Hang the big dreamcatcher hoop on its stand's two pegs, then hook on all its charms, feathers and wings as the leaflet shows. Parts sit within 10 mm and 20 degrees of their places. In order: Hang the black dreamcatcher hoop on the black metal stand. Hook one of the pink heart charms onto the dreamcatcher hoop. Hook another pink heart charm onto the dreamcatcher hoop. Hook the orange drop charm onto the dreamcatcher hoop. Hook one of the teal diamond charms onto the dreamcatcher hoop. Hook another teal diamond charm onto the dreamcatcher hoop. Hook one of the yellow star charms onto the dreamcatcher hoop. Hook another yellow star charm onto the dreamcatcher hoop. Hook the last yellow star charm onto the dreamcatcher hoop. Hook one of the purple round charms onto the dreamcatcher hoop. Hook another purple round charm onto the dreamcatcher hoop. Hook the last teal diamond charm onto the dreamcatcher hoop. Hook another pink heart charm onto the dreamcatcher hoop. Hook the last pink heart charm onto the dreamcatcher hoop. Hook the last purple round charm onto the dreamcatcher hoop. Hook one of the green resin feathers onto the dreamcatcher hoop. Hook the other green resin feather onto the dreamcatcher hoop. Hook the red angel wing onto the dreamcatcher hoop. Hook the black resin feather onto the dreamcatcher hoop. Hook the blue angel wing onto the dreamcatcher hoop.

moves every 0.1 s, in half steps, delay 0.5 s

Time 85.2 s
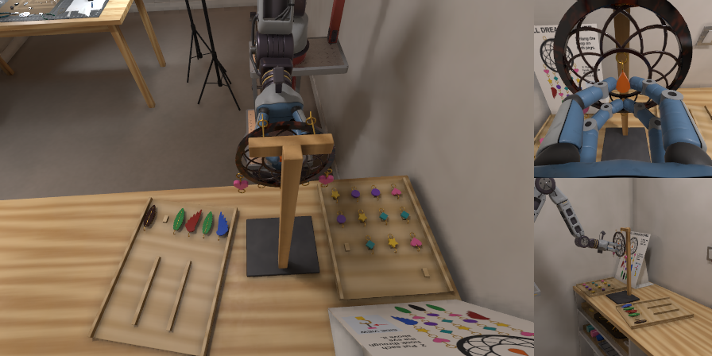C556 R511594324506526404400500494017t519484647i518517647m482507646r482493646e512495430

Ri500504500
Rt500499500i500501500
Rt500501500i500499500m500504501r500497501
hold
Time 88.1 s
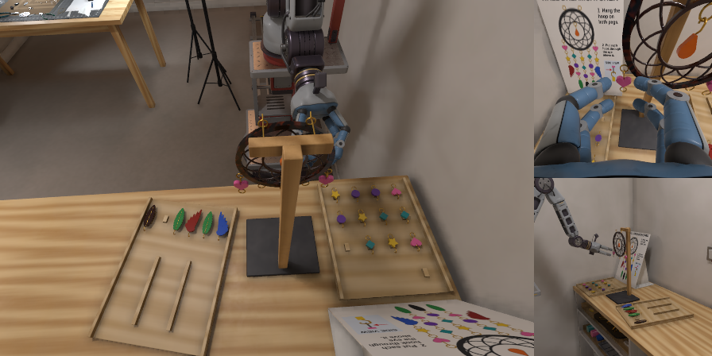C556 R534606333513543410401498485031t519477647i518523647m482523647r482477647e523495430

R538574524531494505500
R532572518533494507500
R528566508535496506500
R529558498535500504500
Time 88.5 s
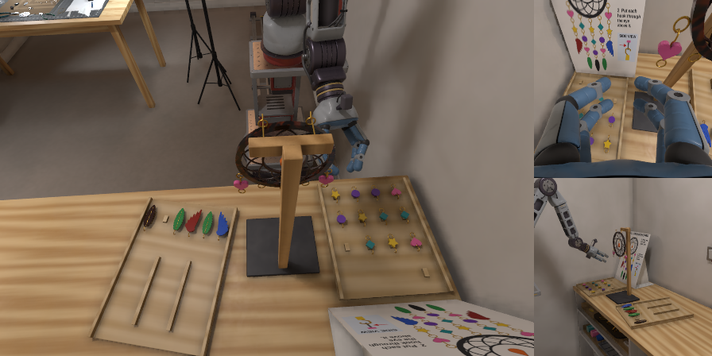C556 R547620337516559421402499480032t519476647i518524647m482524647r482476647e530498425

R528554488533502505500
R528548481533504505500
R528542475532504503500
R529536471532506503500
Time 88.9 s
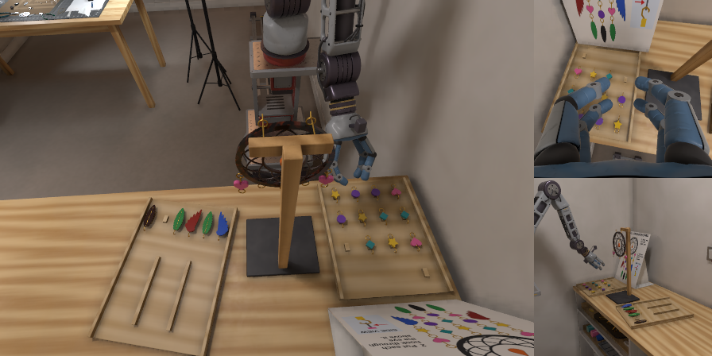C556 R554636341516576437403500475034t519475647i518525647m482524647r482475647e535503418

R528532469531508505500
R526528467529510506500
R526524467527510507500
R525524465527510507500
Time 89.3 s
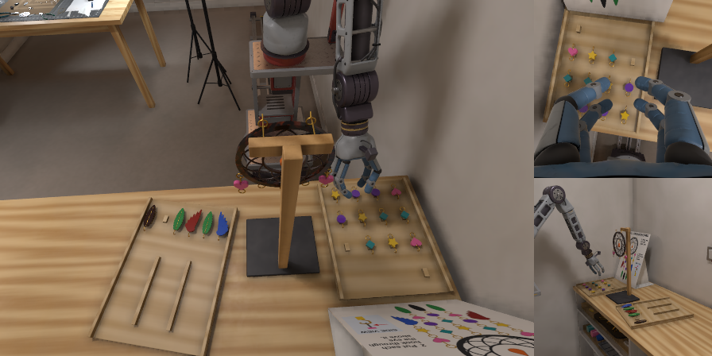C556 R560647339512589457403503478034t519475647i518525647m482524647r482475647e539511411

R525524463527510507500
R525530459525510505500
R527540457521508506500
R520558456514506504500
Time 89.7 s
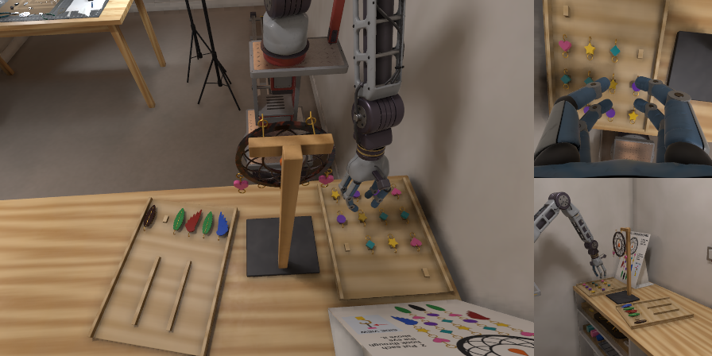C556 R565654333507597477401503484034t519475647i518525647m482524647r482475647e543520402

R515568460507504502500
R506560471
R502542485
R498522494
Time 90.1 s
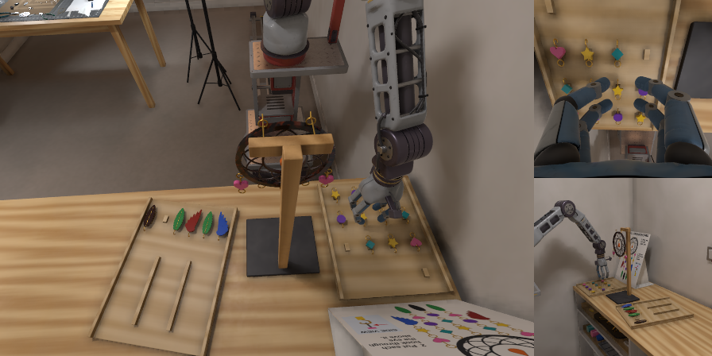C556 R571660326501600495400501491034t519475647i518525647m482524647r482475647e548535393

hold
hold
R500500500
hold
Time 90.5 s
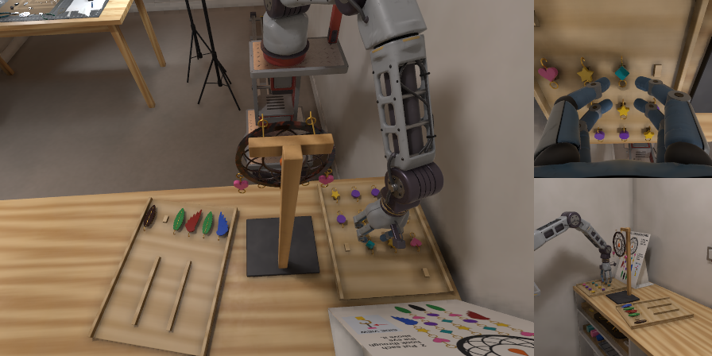C556 R573672319499600500400499494034t519475647i518525647m482524647r482475647e550549387

R500504500
R500508500
R501514502
R499516502
R501518502
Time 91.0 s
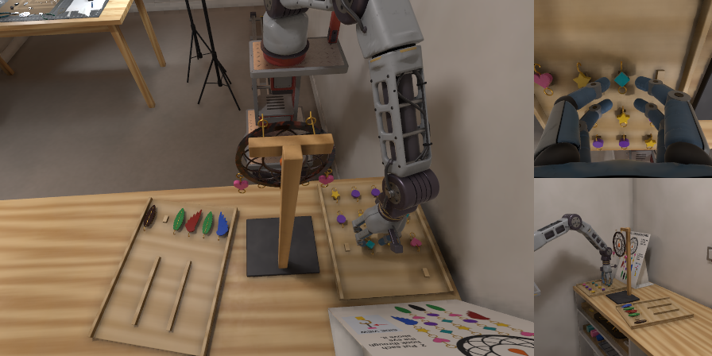C556 R573674318500600499400500494034t519475647i518525647m482524647r482475647e550550387

R501518502
R501514502
R501510502
R500506500
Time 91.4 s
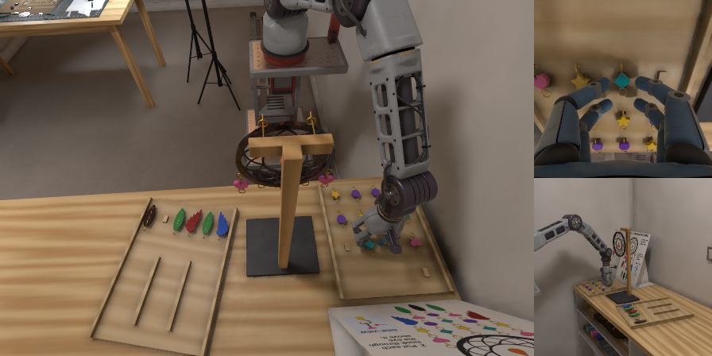C556 R573676318500600499400500494034t519475647i518525647m482524647r482475647e550551386

hold
hold
hold
Rt500504500i500496500m500495500r500505500
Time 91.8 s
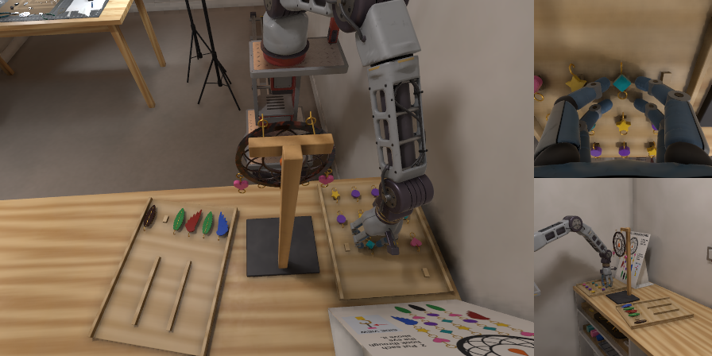C556 R573679319500600499400500494034t519475647i518525647m482524647r482475647e550553386

Rt500506500i500494500m500494500r500506500
Rm500494500r500506500
Rt500506500i500494500m500493500r500506500
Rt500503500i500497500m500493500r500506500
Rt500500499i500499499m500493499r500506499
Rt500500499m500493499r500506499
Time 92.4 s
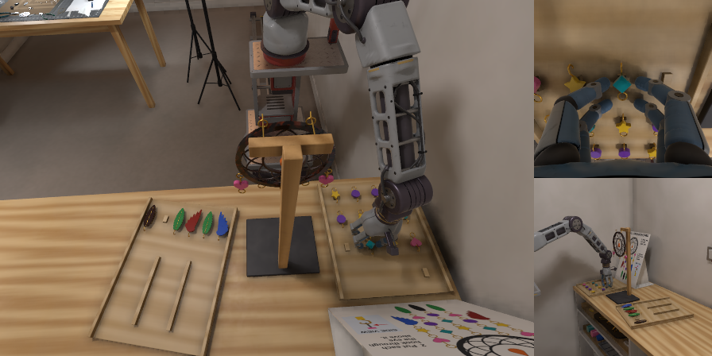C556 R573680319500600499400500494031t519477647i518523647m482522647r482477647e550554386

Rm500494499r500506499
Rm500495500r500505500
Rm500495500r500504500
Rm500496500r500504500
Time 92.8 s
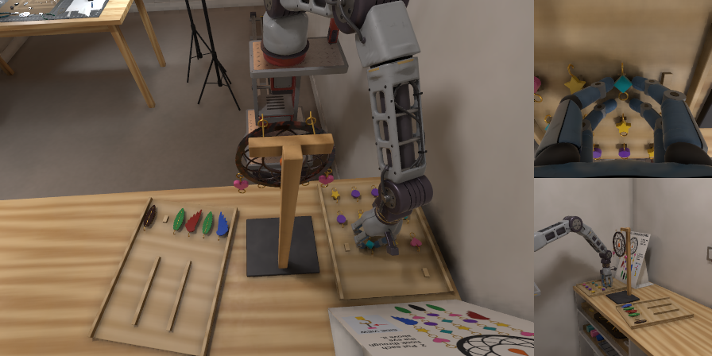C556 R573680319500600499400500494023t519481647i518520648m482514647r482484647e550553386

Rr500505500
Rt500503499i500496499m500497498r500503499
R500498500t500506498i500491497m500492496r500507496
R502494499t500509497i500487496m500488494r500510494
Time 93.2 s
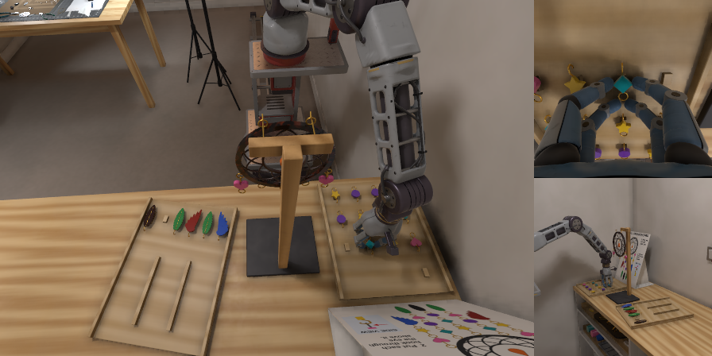C556 R573680319500600499400500494024t519480647i518520647m482508647r482490646e550554386

R502486501502500499500i500488496r500510495
R502478501
R501460502498500501500
R499436502493498498500
R493428511488496495500
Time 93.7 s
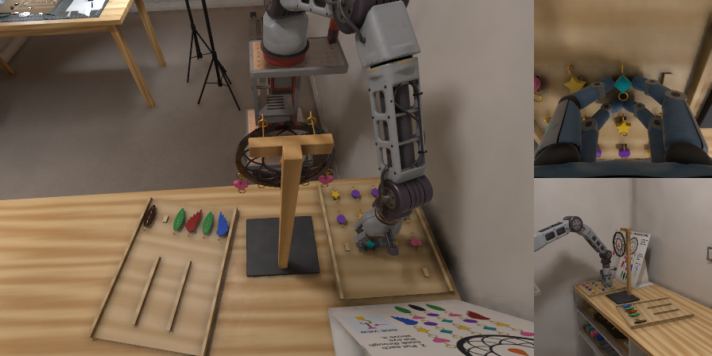C556 R573679319500600499400500494022t519481646i518519646m482505646r482493646e550553386

R483440522482492495500
R481460535477490494500
R479472542475488493500
R478482544475488495500
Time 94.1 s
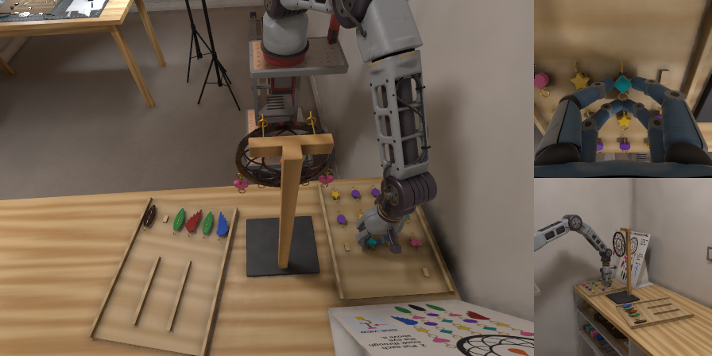C556 R573673319500600499400500494021t519481646i518519646m482505646r482493646e550546388

R476486545475490495500
R478486544475490495500
R476484547475490495500
R478480546474492495500
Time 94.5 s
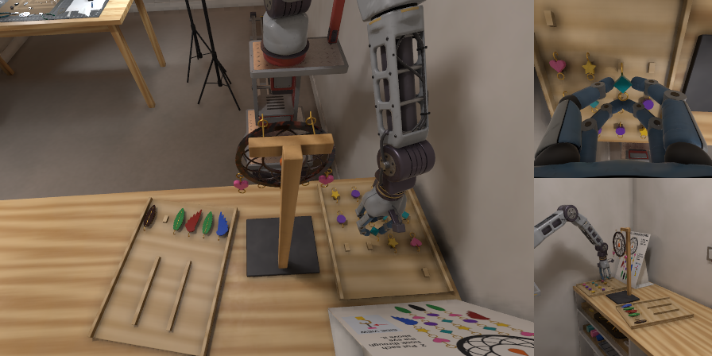C556 R571662324505599485401503488021t519481646i518519646m482505646r482493646e546530396

R477480542474492495500
R480478537474492495500
R481474533472494496500
R484468524470496496500
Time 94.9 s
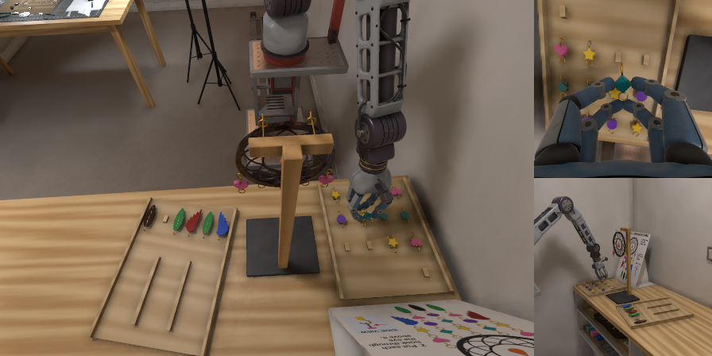C556 R566659332510594468402504479021t519481646i518519646m482505646r482493646e543519403

R485464513469498495500
R487462498467500493500
R487464483466502491500
R486464473466502491500
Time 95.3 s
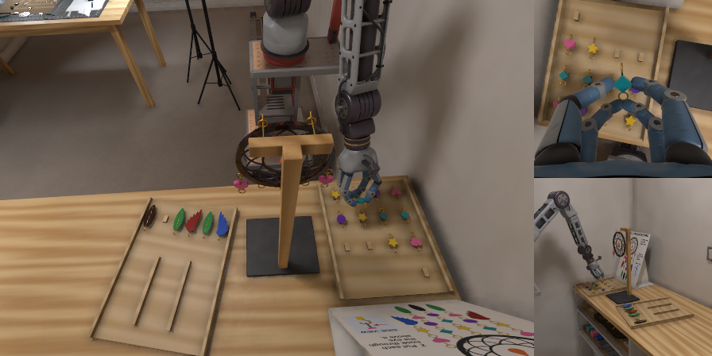C556 R562654340516586451404502473021t519481646i518519646m482505646r482493646e540513409

R481464472466504491500
R476464476467506493500
R468464478467506493500
R461460482466508491500t500506498i500491497m500491496r500508496
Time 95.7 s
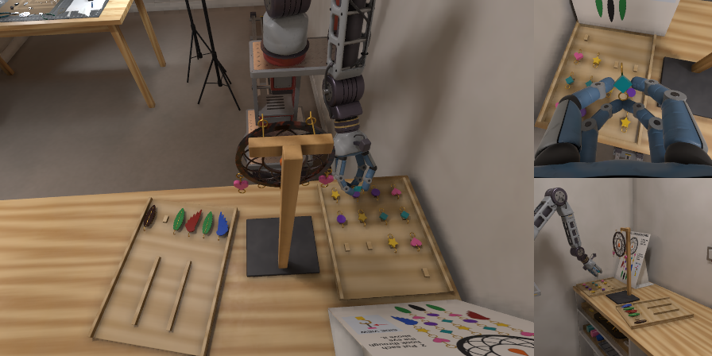C556 R559646342519572433404500472021t519481646i518519646m482505646r482493646e538511410

R456460486466508491500t500507498i500490497m500490496r500509496
R449462490467510493500i500489496m500490495r500510495
R443466492467510495500t500508497
R434468495467512495500
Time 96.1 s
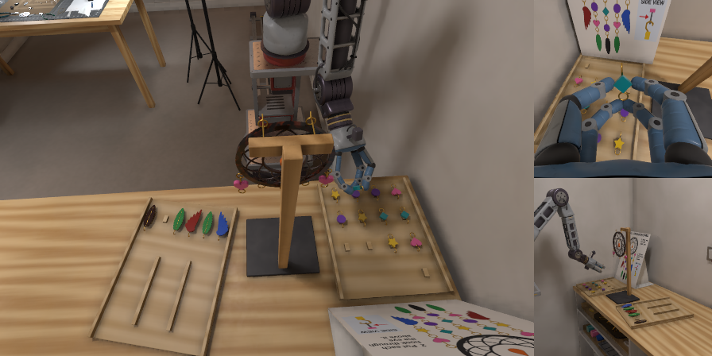C556 R555638336520553418403499475021t519481646i518519646m482505646r482493646e536512408

R424474496467514495500
R421480488470514496500
R427484472474512495500
R442484465478510496500t500506498i500491497m500492496r500508496
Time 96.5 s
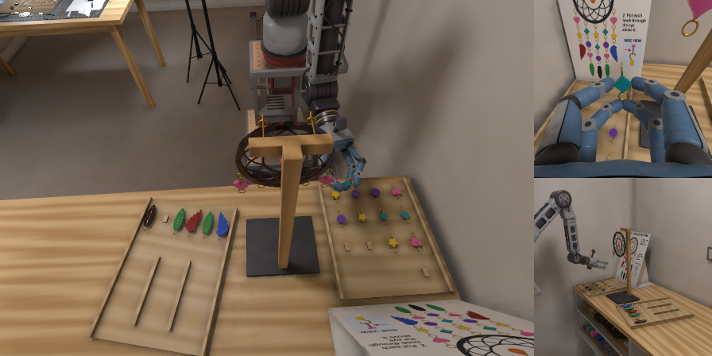C556 R545629333517532407402499481021t519481646i518519646m482505646r482493646e531516403

R460486470484506496500t500505498i500492498m500493497r500507497
R478492482491502498500t500503499i500496499m500496499r500504499
R490496488
R498498492498500501500
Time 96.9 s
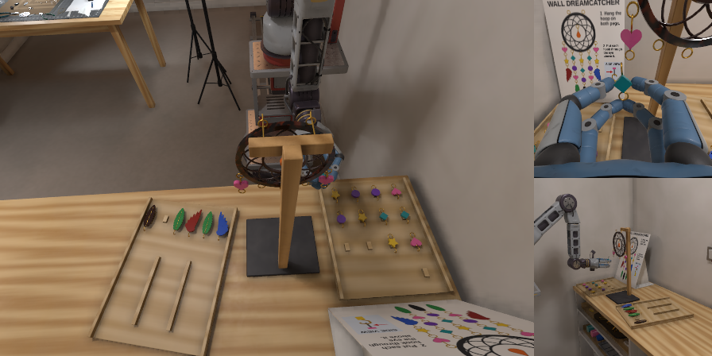C556 R529623330509510401400499491021t519482646i518519646m482505646r482493646e522523397

hold
hold
hold
R499500496
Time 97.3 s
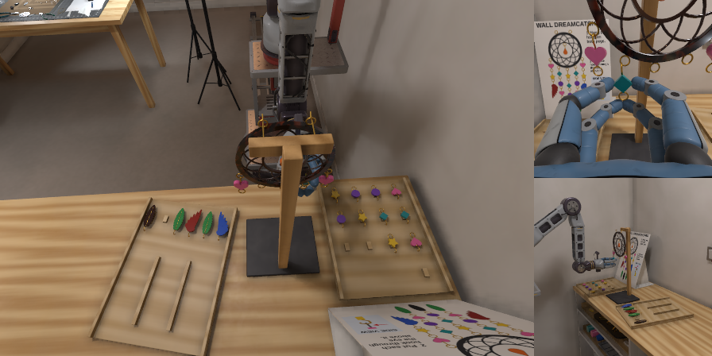C556 R522620325506501400400500494022t519481646i518519646m482505646r482493646e518525395

R499500490
R498500488
R501500489
R502500491
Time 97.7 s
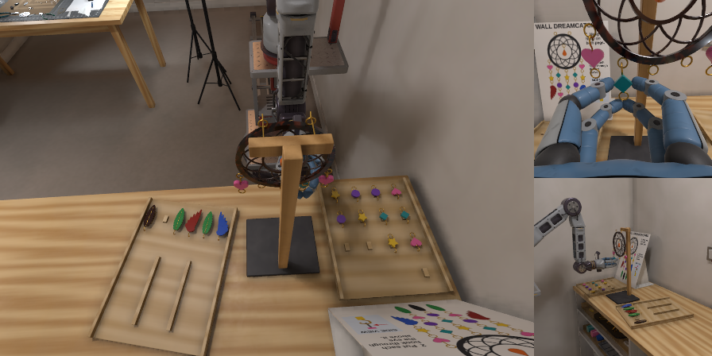C556 R522620324506500400400500494022t519481646i518519646m482505646r482493646e518526395

R502500491
R499500490
R499502490
hold
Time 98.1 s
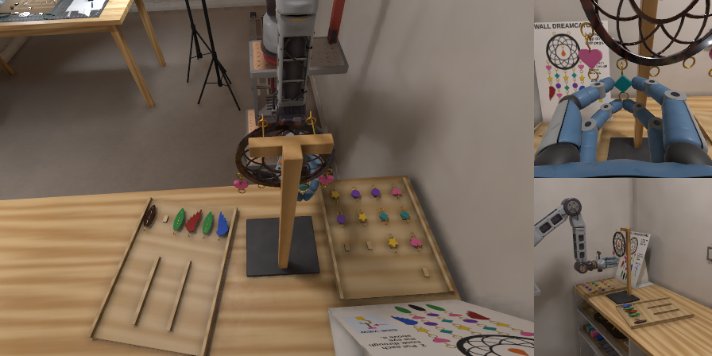C556 R521620322506500400400500494022t519481646i518519646m482505646r482493646e517526394

R500504500
R501504502
R501504502
R501504502
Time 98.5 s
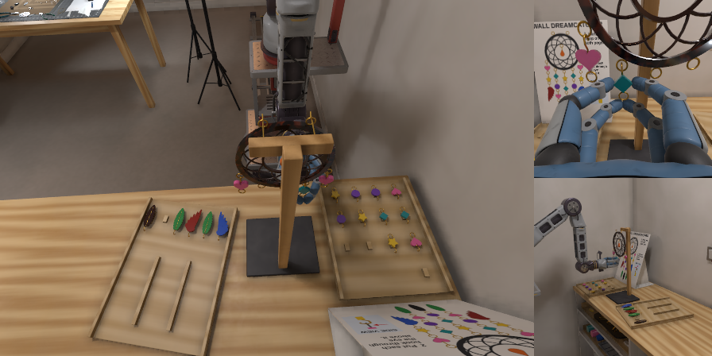C556 R522620320506500400400500494022t519481646i518519646m482505646r482493646e518526394

hold
R500504500
hold
hold
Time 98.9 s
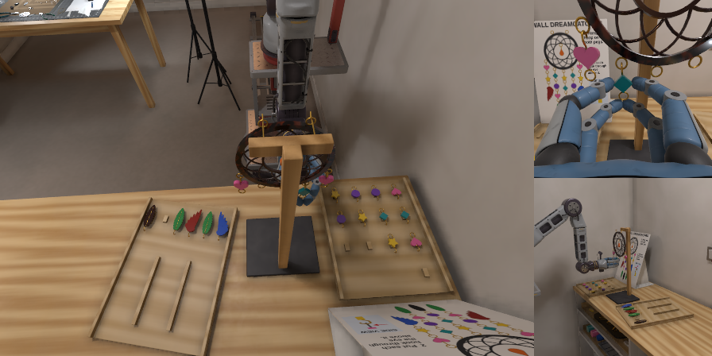C556 R522621320506500400400500494022t519481646i518519646m482505646r482493646e518527394

hold
Rt500502500i500496499m500497499r500503499
Rt500501500i500499500m500499500r500501500
Rt500500499i500501500m500501500r500499500
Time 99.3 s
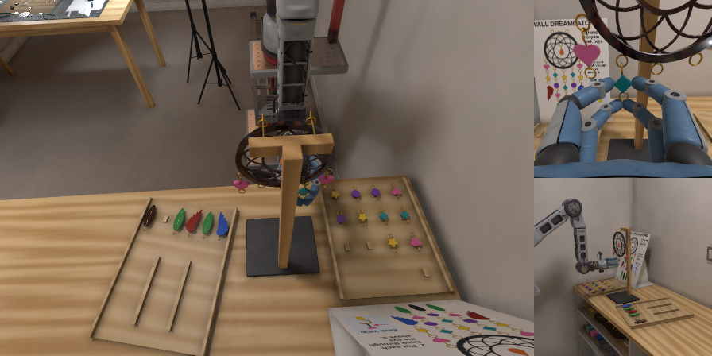C556 R522621320506500400400500494022t519481646i518519646m482505646r482493646e518527393

Rt500500499
Rt500499500i500501500m500501500r500499500
Ri500501500m500501500r500499500
Rt500496501i500503500m500503500r500497500
Rt500493500i500506500m500509500r500491500
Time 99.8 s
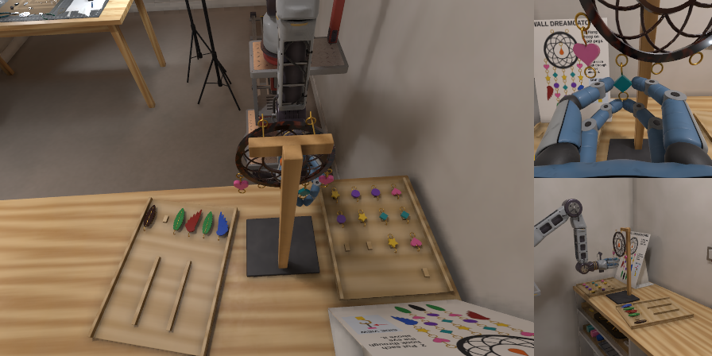C556 R522621320506500400400500494023t519480647i518520647m482506647r482492647e518527393

Ri500506500m500513500r500487500
Ri500504500m500514500r500487500
Rt499500500i500501500m500511500
Rt500502500i500499500
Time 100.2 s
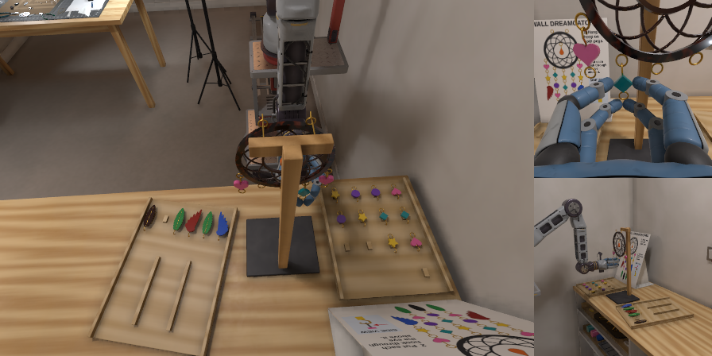C556 R522621320506500400400500494026t519479646i518521647m482507647r482491647e518527393

Ri500498500
R499500504t500502500i500498500
R498500509i500498500
R498500513
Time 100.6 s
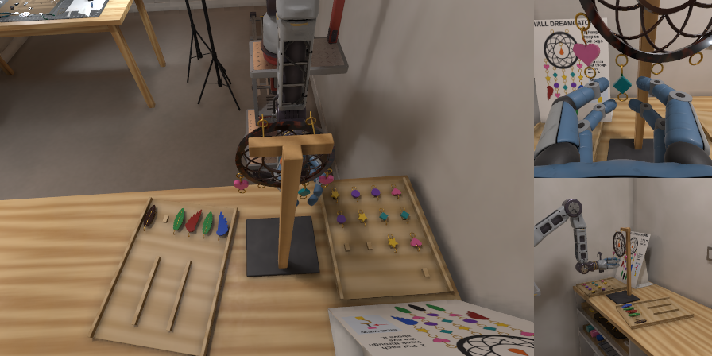C556 R522621320506500400400500494038t519473646i518527647m482520647r482478647e518527393

R499500517
R498500521
R500500527
R498500530
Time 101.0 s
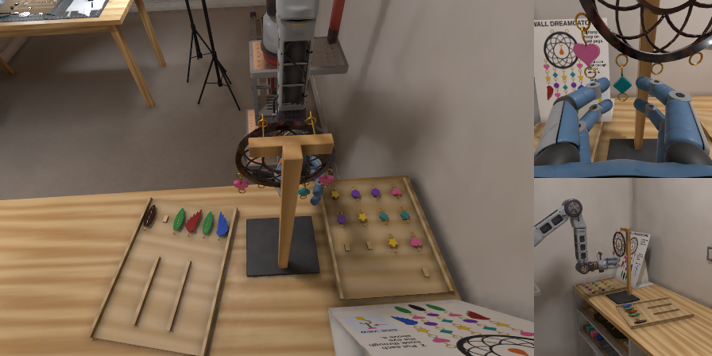C556 R522621321506500400400500494034t518475646i518525647m482524647r482476647e517527393

R499500525
R498502515
R500502506
hold
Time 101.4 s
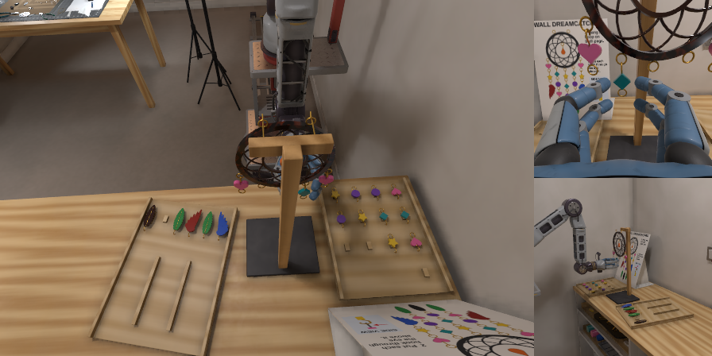C556 R521621325506500400400500494033t518476646i518524647m482524647r482476647e517527394

hold
R509504503504500501500
R519510507511498503500
R531518512520496503500
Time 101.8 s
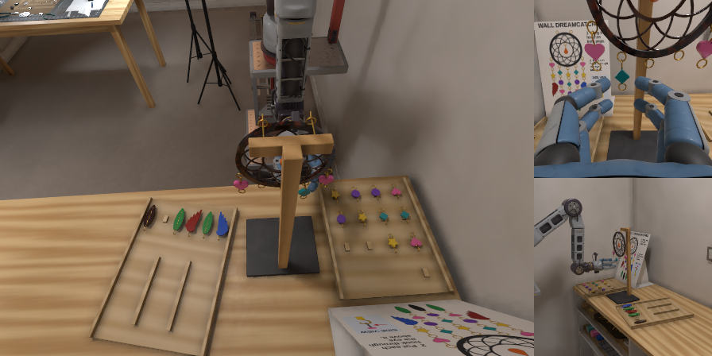C556 R521621329506500400400500494033t518476646i518524647m482524647r482476647e517527394

R538526514526494505500
R547530517531492505500
R547536519533492505500
R551538516533492505500
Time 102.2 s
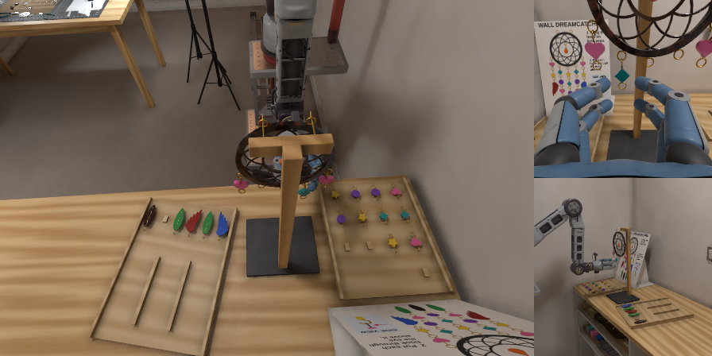C556 R522622330506502400400500494033t518476646i518524647m482524647r482476647e518526394

R552538512533490505500
R553534509533490505500
R552532507535492504500
R554530507535492504500
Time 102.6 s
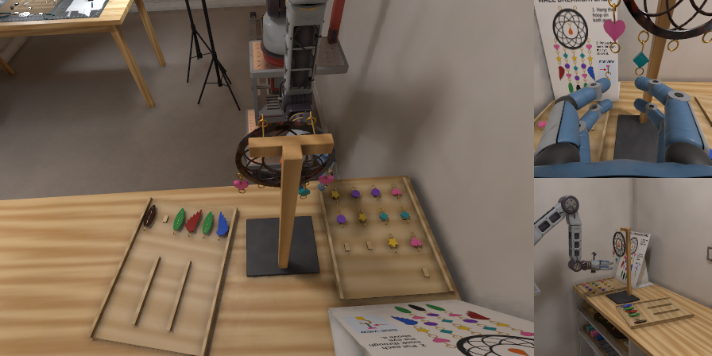C556 R530628333510521403401498489033t518476646i518524647m482524647r482476647e524520399

R553530509533492505500
R552530512533492507500
R548530515533492507500
R545530518533492507500
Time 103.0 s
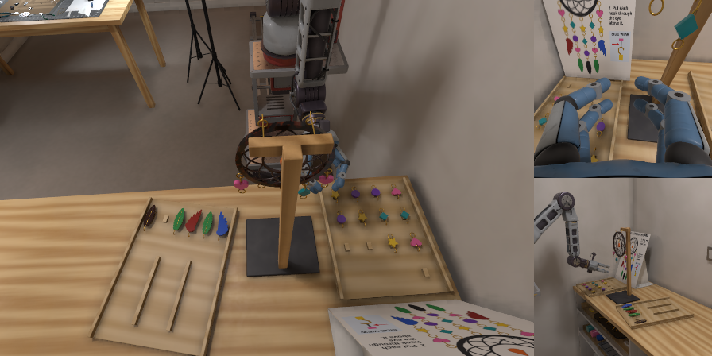C556 R541637336515543411402498482033t518476646i518524647m482524647r482476647e531515404

R542532521533492507500
R541532519535494504500
R540532515535498504500
R541530511535502504500
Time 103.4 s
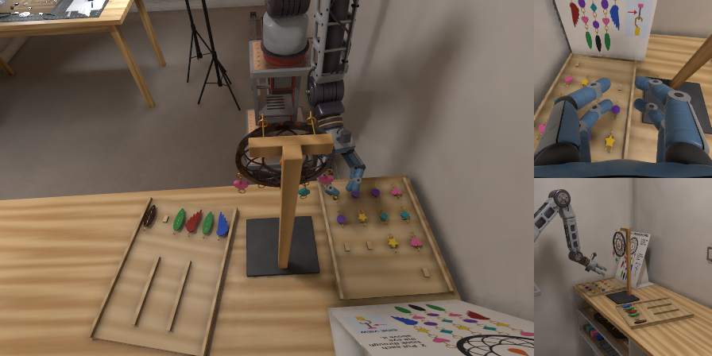C556 R552644338517563424403499477033t518476646i518524647m482524647r482476647e536512408

R542528508535504504500
R542524506535504504500
R542520506535506504500
R541516504533510505500
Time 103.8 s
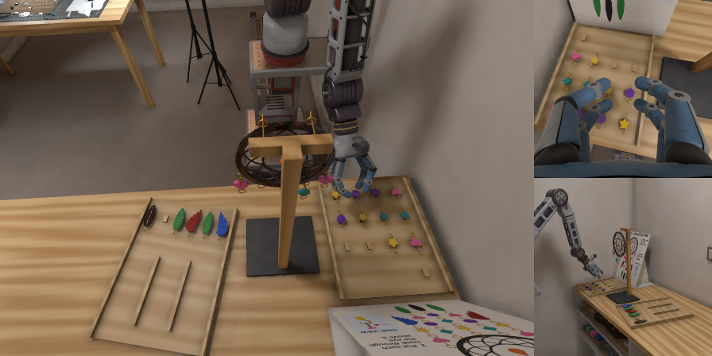C556 R561651343518580442404501472033t518476646i518524647m482524647r482476647e541512410

R543514504531510505500
R542514500529512508500
R543514498529512508500
R548518492530514510500
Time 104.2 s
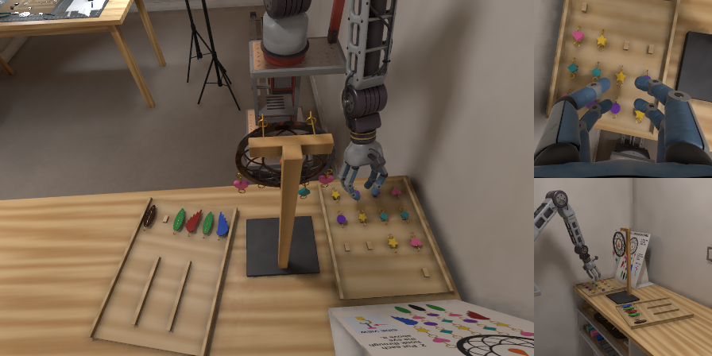C556 R569657345514592463403504475033t518476646i518524647m482524647r482476647e546515408

R548522486526514509500
R541538475519510507500
R528552469510506505500
R515554475
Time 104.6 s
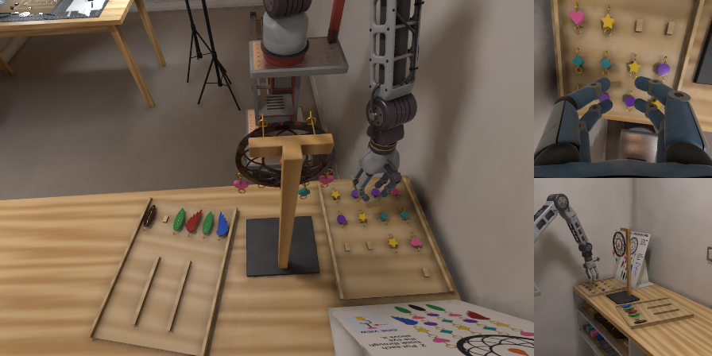C556 R578660346507598483401504485033t518476646i518524647m482524647r482476647e552521405

R507542488
R501524496499500498500
hold
hold
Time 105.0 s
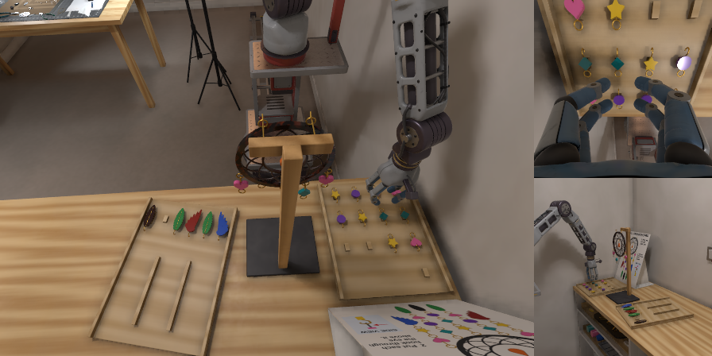C556 R586666343500600499400500493033t518476646i518524647m482524647r482476647e559534398

hold
R500504500
R500508500
R500514500
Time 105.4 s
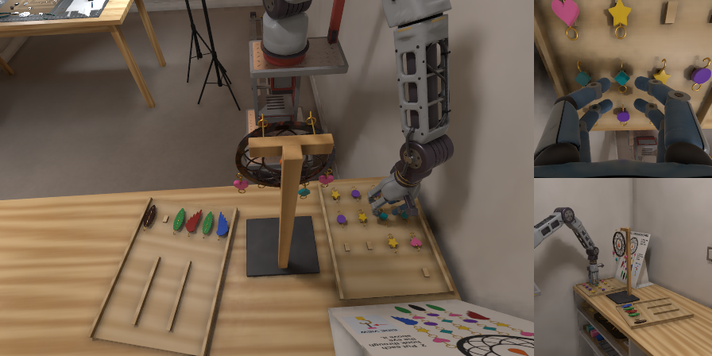C556 R588674340500600500400500494033t518476646i518524647m482524647r482476647e560540396

R500516500
R500518500
R500518500
R502516499
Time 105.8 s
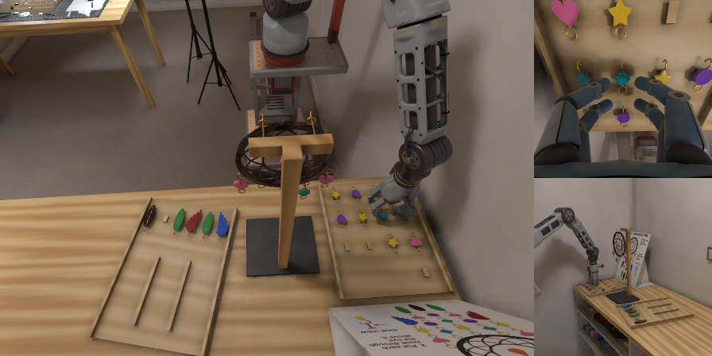C556 R588674340500600500400500494033t518476646i518524647m482524647r482476647e560540396

R502512499
R500508500
hold
R500500500
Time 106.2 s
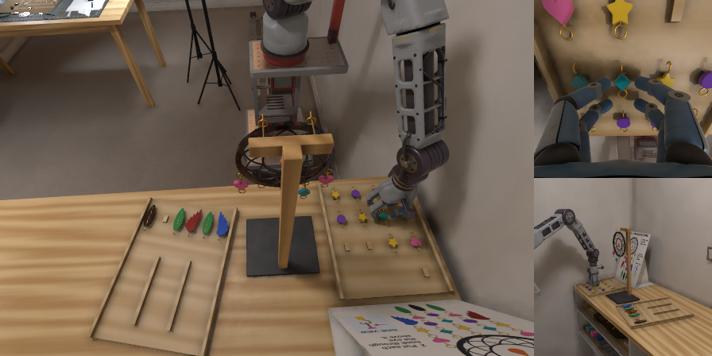C556 R588678340500600500400500494033t518476646i518524647m482524647r482476647e561543395

hold
Rt500501500i500498500m500498500r500502500
Rt500504500i500495500m500495500r500505500
Rt500504500i500495500m500495500
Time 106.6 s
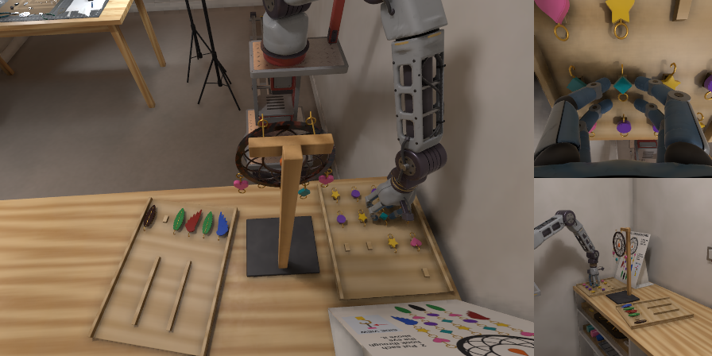C556 R588680340500600500400500494033t518476646i518524647m482524647r482476647e561544394

Rt500504500i500495500m500495500r500505500
Rt500504500i500495500m500495500r500505500
Rt500504500i500495500m500495500r500505500
Rt500499500i500500499m500495500r500505500
Ri500500499m500495500r500505500
Rm500495500r500505500
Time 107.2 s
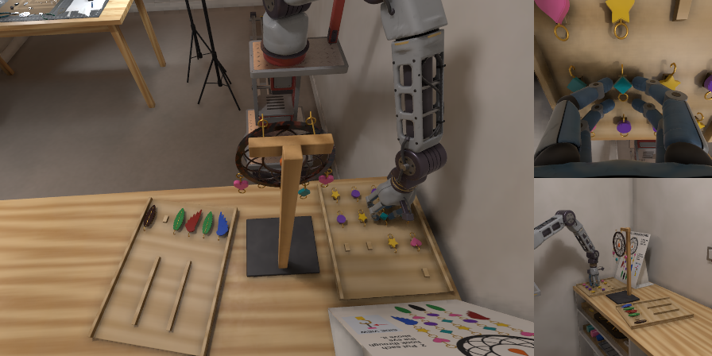C556 R588680340500600500400500494024t518479646i518520647m482520647r482480647e561544394

Rm500494500r500505500
Rm500494500r500505500
Rm500494500r500505500
Rm500495500r500505500
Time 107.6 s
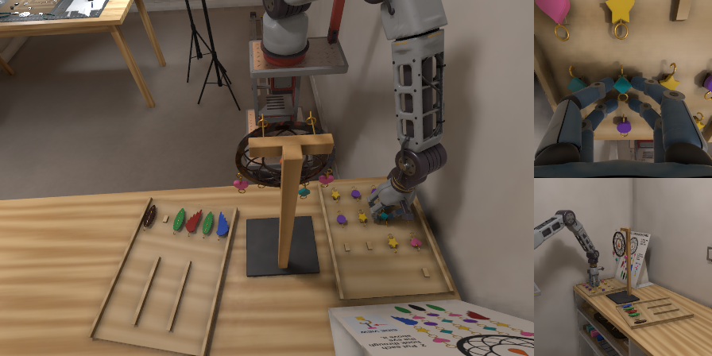C556 R588680340500600500400500494024t518479647i518520647m482514647r482486647e561544394

Rt500502500i500497500m500497499r500503499
Rt500506498i500492497m500493496r500507496
Rt500509498i500489497m500490495r500510495
Rt500506498i500492497m500492496r500508496
